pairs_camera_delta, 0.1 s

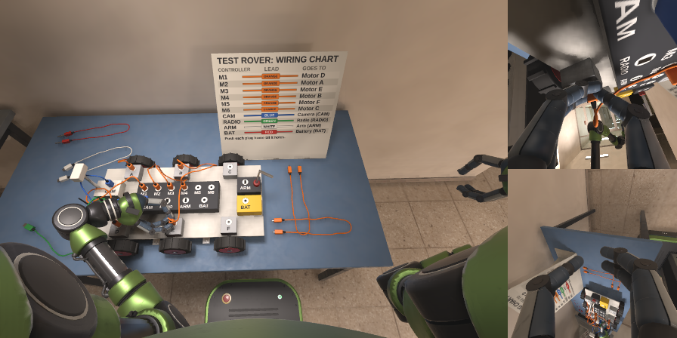R 548 28 632, -20 10 98, 7 99 -8, 24, tips 0 -22 145, 12 20 147, -12 20 146. L -260 156 747, 72 40 57, 36 -91 19, 0, tips 0 10 144, 12 5 141, -12 -12 146. Base. Head -1 60. Camera 1647, 0 -50 -87

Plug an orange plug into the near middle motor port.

R: position x=-1 y=-1 z=+0 rotation rx=+0.0 ry=+0.1 rz=+0.0 grip=-1 thumb thumb_x=+0 thumb_y=+0 thumb_z=+0 index index_x=+0 index_y=+0 index_z=+0 middle middle_x=+0 middle_y=+0 middle_z=+0 | L: position x=+1 y=-2 z=-3 rotation rx=+0.0 ry=-0.1 rz=+0.1 thumb thumb_x=+0 thumb_y=-2 thumb_z=-1 index index_x=+0 index_y=+0 index_z=+0 middle middle_x=+0 middle_y=+3 middle_z=-1 | base forward=+0 left=+0 turn_left=+0.0
